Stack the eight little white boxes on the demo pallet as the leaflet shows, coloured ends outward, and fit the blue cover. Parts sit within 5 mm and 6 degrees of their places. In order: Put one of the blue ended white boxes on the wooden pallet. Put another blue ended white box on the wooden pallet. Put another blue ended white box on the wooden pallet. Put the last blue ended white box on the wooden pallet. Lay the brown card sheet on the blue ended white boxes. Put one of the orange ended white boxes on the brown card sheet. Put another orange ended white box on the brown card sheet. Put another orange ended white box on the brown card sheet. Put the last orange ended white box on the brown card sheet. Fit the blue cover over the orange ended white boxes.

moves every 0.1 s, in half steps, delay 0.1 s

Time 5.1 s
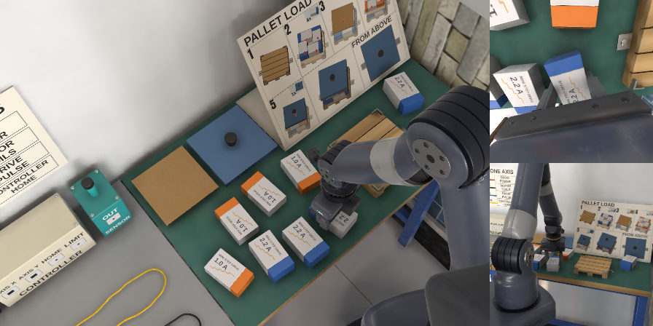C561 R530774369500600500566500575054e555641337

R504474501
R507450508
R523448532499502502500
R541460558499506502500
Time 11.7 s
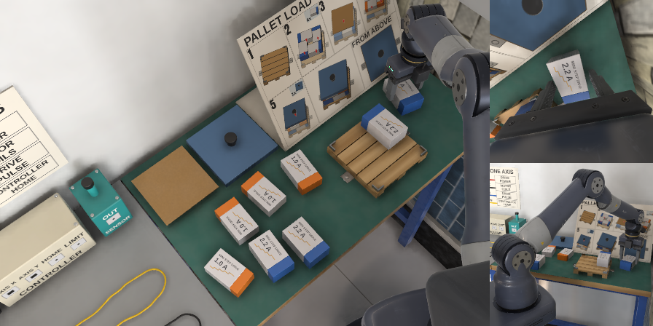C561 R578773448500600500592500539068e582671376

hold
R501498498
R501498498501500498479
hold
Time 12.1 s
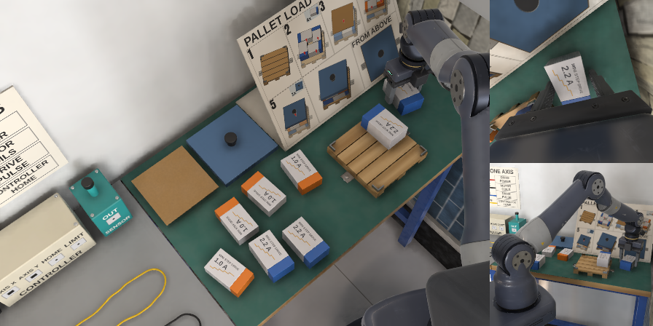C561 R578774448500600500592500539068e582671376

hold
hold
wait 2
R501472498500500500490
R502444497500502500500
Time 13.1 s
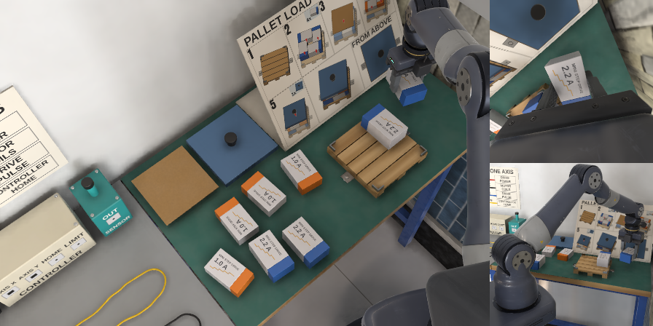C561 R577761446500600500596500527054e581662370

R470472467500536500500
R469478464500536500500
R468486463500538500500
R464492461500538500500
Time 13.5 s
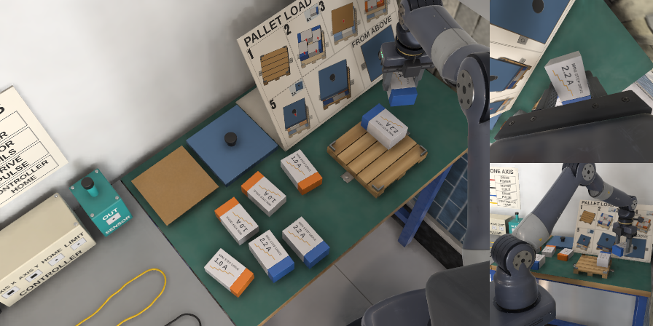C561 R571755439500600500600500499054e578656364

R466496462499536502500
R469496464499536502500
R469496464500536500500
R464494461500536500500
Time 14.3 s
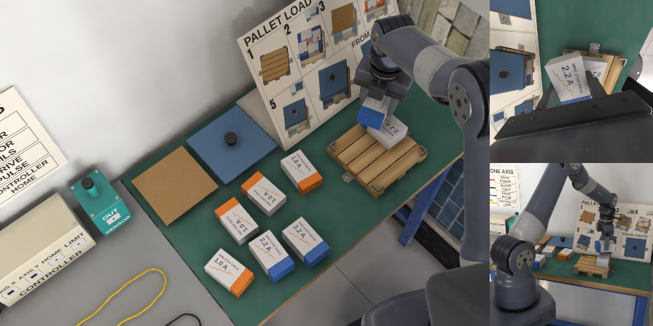C561 R555754423500600500584500445054e571648355

R469498462500536500500
R470500460500534500500
R472500464500526500500
R474500468499516502500
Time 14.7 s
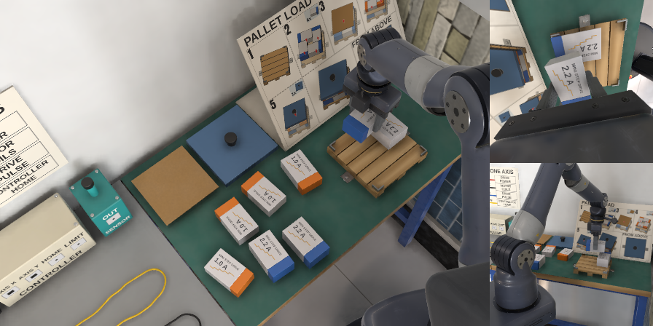C561 R548755415500600500567500426054e568645350

R486500479499508502500
R494502491
hold
R501500498
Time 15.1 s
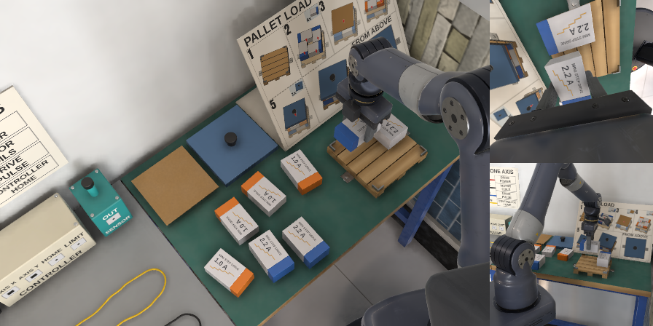C561 R545755412499600499563500422054e568645349

hold
hold
R500510500
R499524502
R502534504
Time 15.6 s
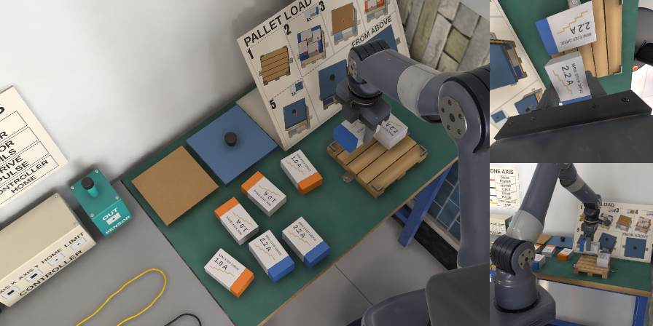C561 R545758412500600499563500422054e567646351

R506536505
R506534502
R504528501503500500500
R503520500
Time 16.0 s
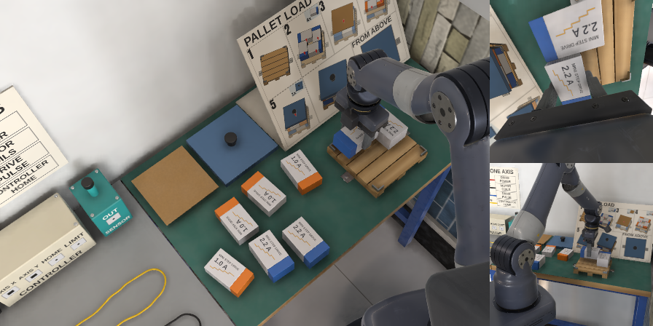C561 R545766413500600500563500422054e566650355

R500514500
R500508500
R500504500
hold
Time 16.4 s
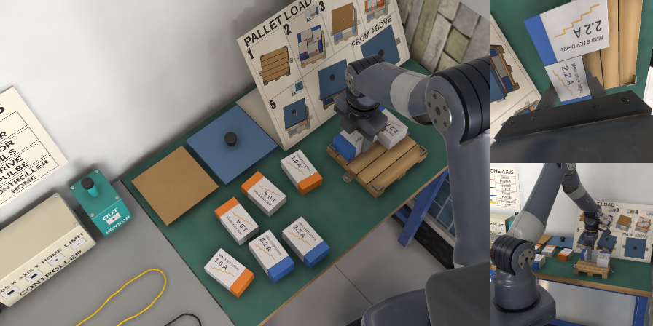C561 R545768413500600500563500422054e565651356

R500502500
hold
hold
R500502500502500501514
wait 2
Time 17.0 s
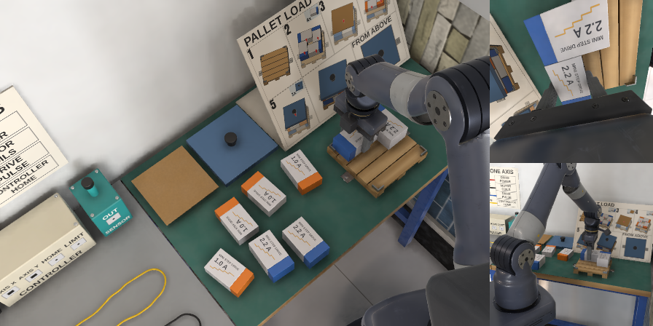C561 R545769414500600500563500422062e565651356

hold
R501484498
R502460497
R496442489500490500500
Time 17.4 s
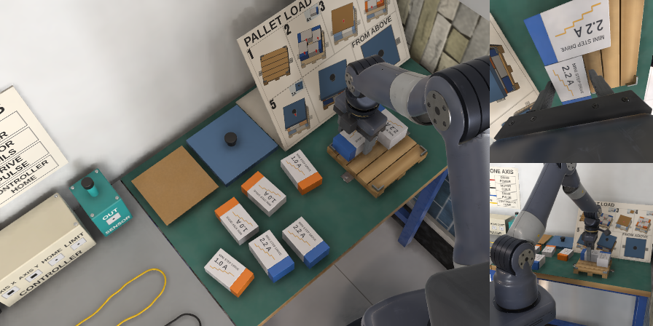C561 R545766414500600500563500422068e566649354

R484440475500474500500
R471452458500466500500
R461472446498464499500
R456490439498462499500
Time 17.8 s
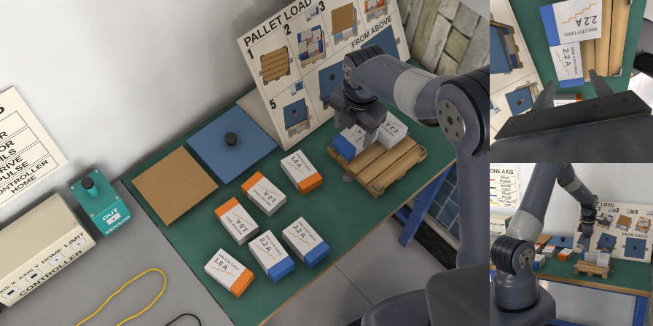C561 R540755407500600501576500436068e565643345

R456502439500462500500
R458506439499462502500
R458506439499462502500
R457508438500464500500
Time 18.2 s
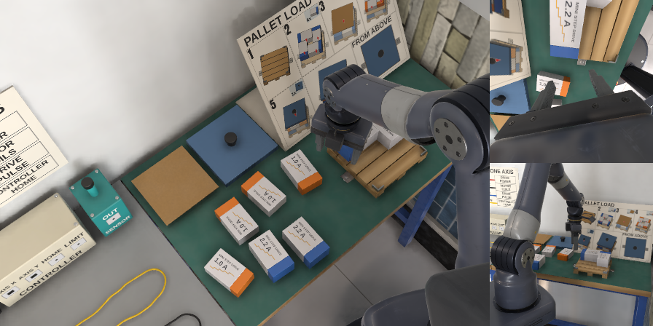C561 R532756396500600500590500457068e562641340

R455510436500464500500
R455510436500462500500
R456506439499462502500
R457502440499464502500
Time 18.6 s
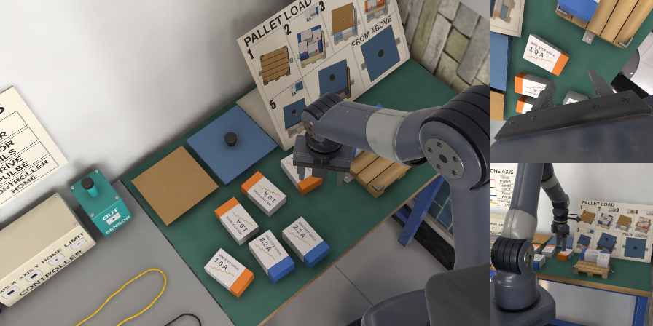C561 R520758381500600501599500488068e557639333

R457504440500464500500
R457506438500464500500
R457506438499462502500
R458506439499462502500
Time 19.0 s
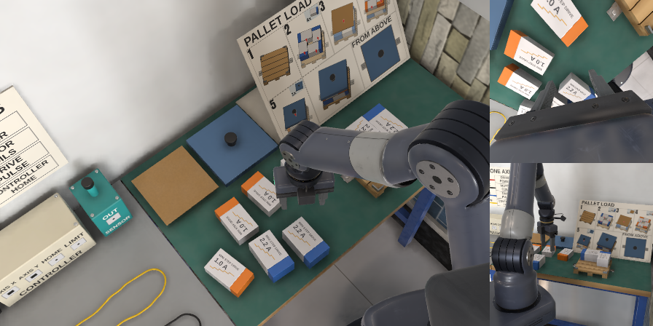C561 R512759369501600501599499512068e553639329

R459508442500464500500
R458512443500464500500
R458512446499464502500
R464512451499468502500
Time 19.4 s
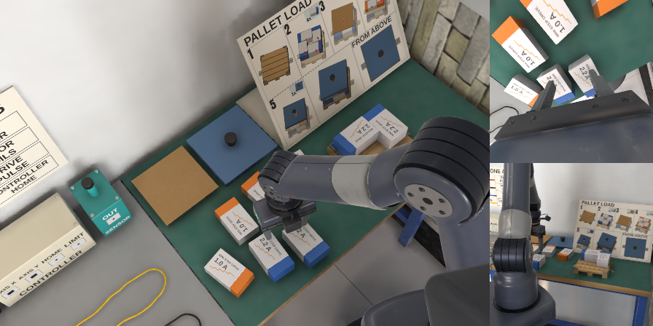C561 R501762355500600501591499543068e547640323

R472516461500478500500
R480514473500488500500
R491510486
hold
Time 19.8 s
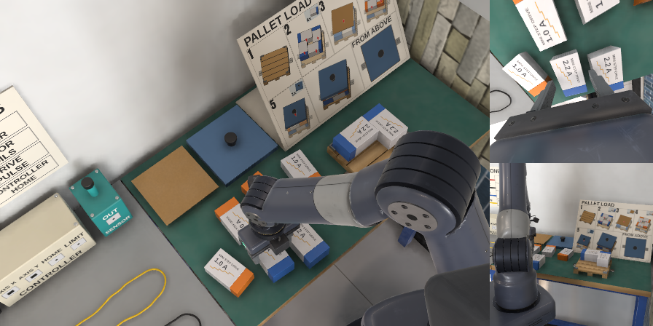C561 R495765347501600501584499555068e543641321

R503502500
hold
hold
hold
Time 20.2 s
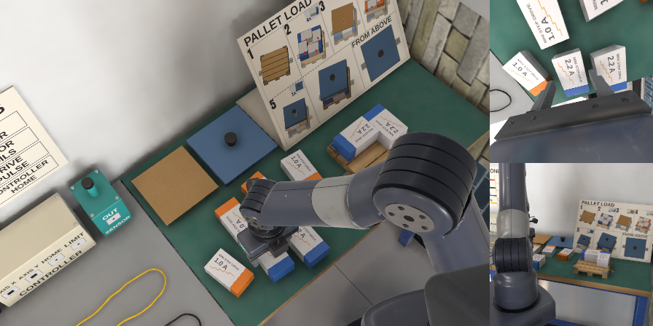C561 R495765347500600501584500555068e542641321

hold
hold
R502498501
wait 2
R503500500
hold
R503502500
R503520500
R504536498
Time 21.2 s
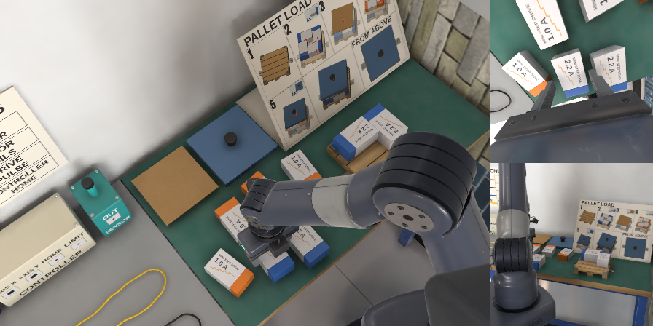C561 R495766347500600501584500555068e542642321

R503538500
R503528500
R503514500
hold
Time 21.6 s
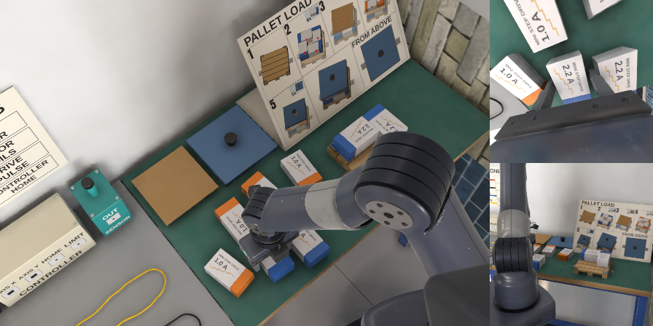C561 R495774347500600500584500555068e538645324

hold
R503498500499500502479
hold
R500500500500500500500
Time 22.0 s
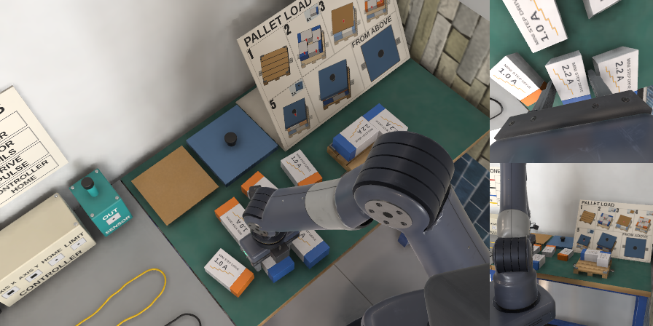C561 R495774347500600500584500555054e538645324

R500500500
hold
hold
R501474498500500500490
R503448500
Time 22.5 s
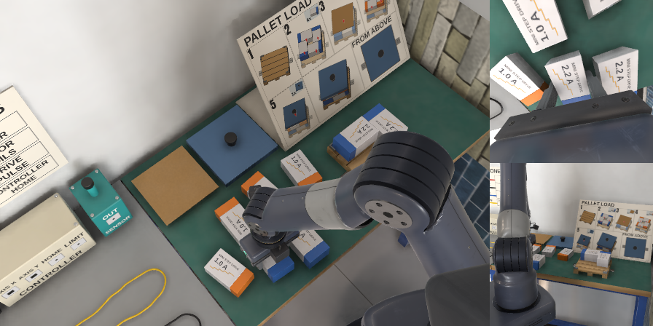C561 R495772347500600500583500555054e539644323

R516426509
R530420520500498500500
R550434540
R566458559500496500500
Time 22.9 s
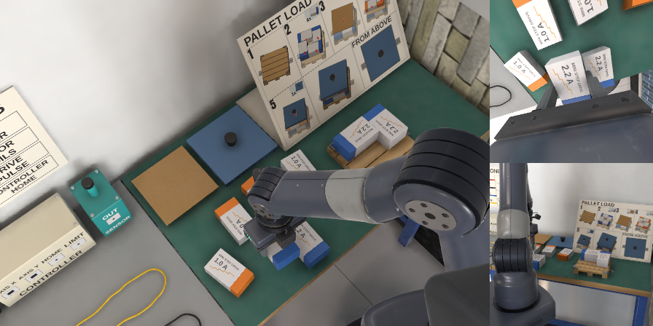C561 R501756352500600500583500556053e551637320

R576480565
R581492566501496498500
R582496564
R579496562500498500500
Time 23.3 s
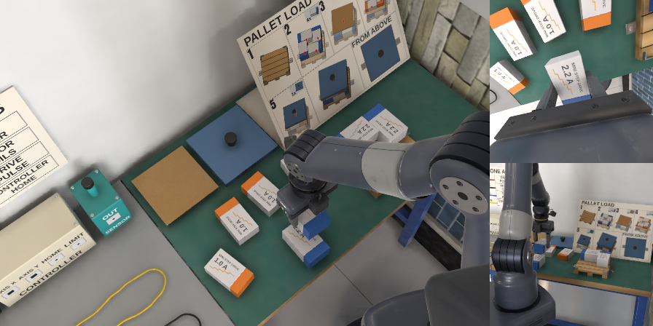C561 R518754366500600500581500558053e560635324

R580496560500496500500
R581498558501496498500
R580498563501496498500
R578498566
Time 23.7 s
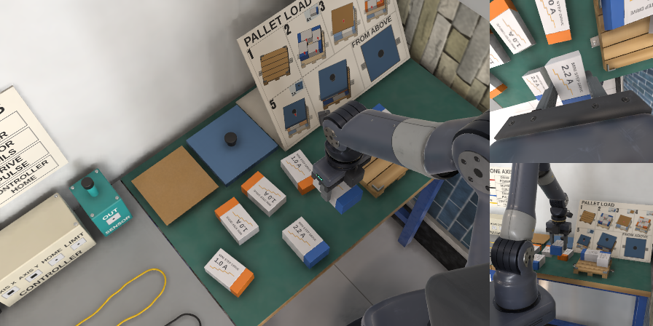C561 R535753379499600500580501560053e567635329

R578502569501496498500
R576506565
R563508552
R545508536
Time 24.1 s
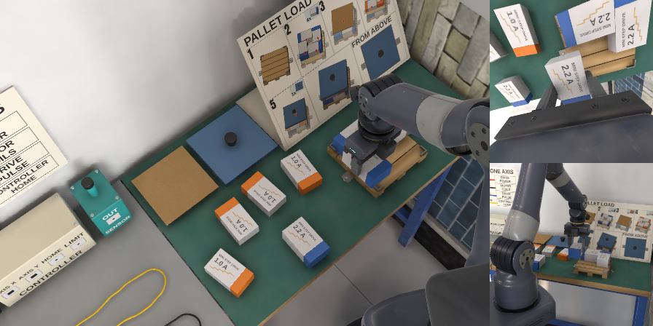C561 R550754392500600500579500562053e572637336

R524506521500498500500
R511504508
R503502502
hold
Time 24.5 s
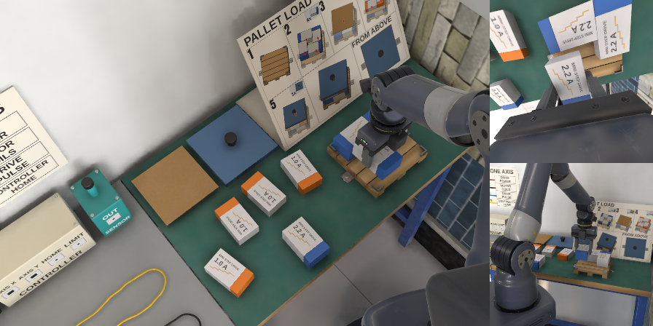C561 R554756395500600499578501562053e572638338

hold
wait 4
R500498497
hold
R501498498
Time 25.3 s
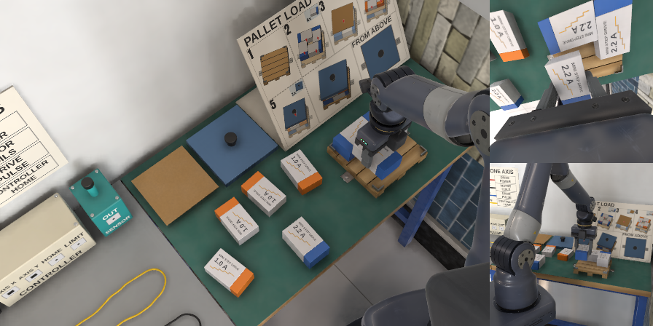C561 R553756395500600500578500562053e572638338

hold
R503500500
R504508501
R504518501
R503528502
R499534504
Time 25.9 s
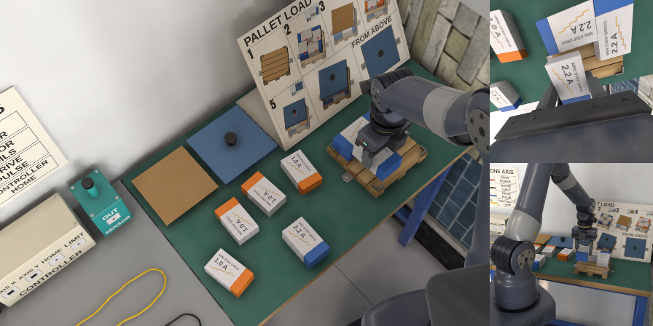C561 R554759396500600499578500562053e572639341

R499532504
R502526501
R501518498
R500514497
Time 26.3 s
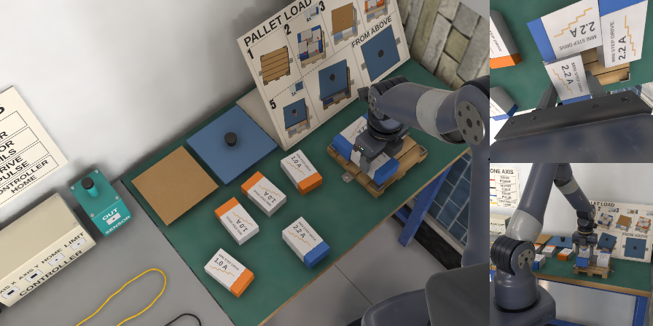C561 R554765397500600499578500562053e571642345

R498510496
R500506497
R501502498
R501502498
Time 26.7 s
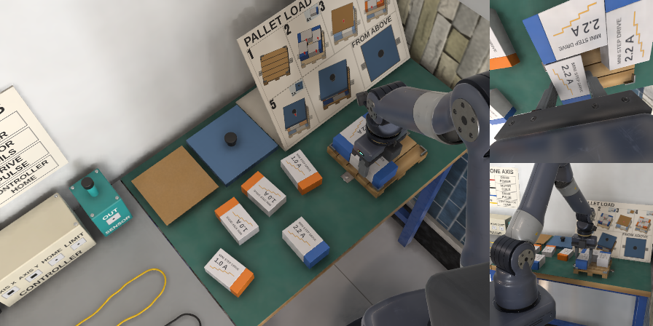C561 R553768396500600500578500562053e570643346

hold
hold
R501502498500500500515
hold
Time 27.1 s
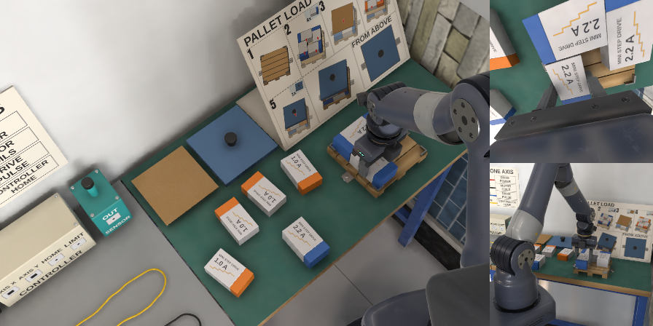C561 R553768396500600500578500562053e570643346

hold
hold
R503484500
R506460499
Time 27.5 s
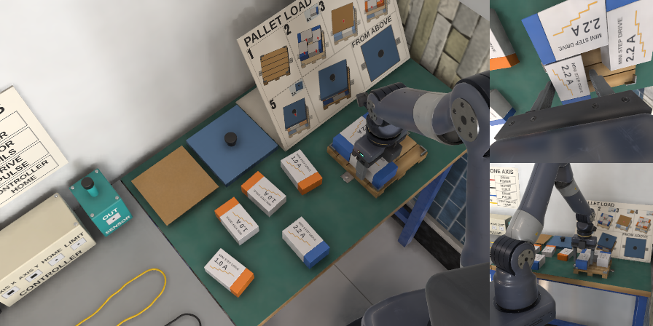C561 R553768396500600500578500562068e570642346

R496436492
R478422479500502500500
R456434462
R433464442
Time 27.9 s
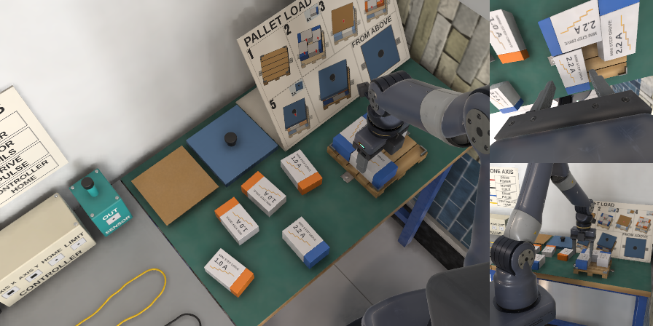C561 R552756394500600500579500562068e572637338

R420496433
R418514436500502500500
R420526437
R422532431
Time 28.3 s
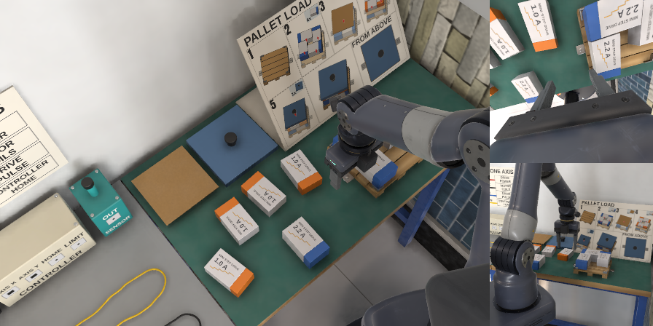C561 R535753381500600501579499561068e567635329

R423532430
R422530431
R432528444
R448526456499502502500
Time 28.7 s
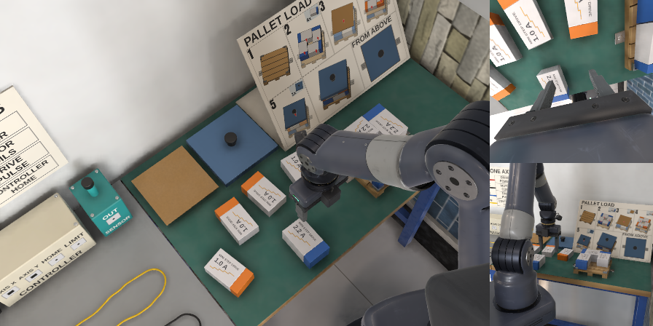C561 R516760365501600501579499561068e555638327

R467522468
R486514482
R499508494
hold
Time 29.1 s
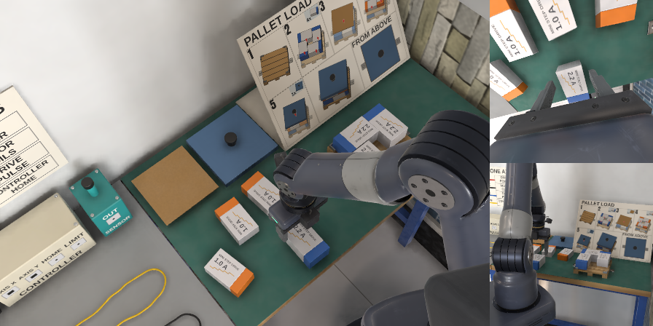C561 R510764359500600500580500560068e550639327

hold
hold
R501520498
R501542496
R501546496
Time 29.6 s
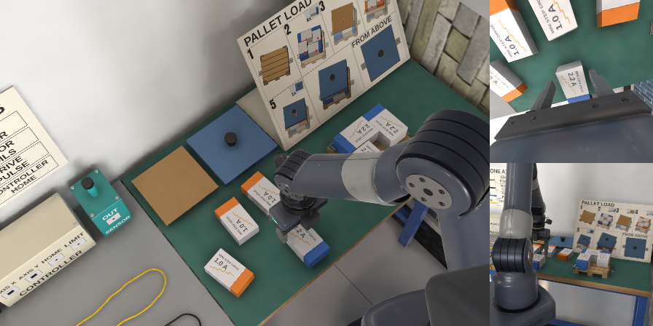C561 R510768359500600500580500560068e548641329

R501534498
R501518498
hold
R503498500
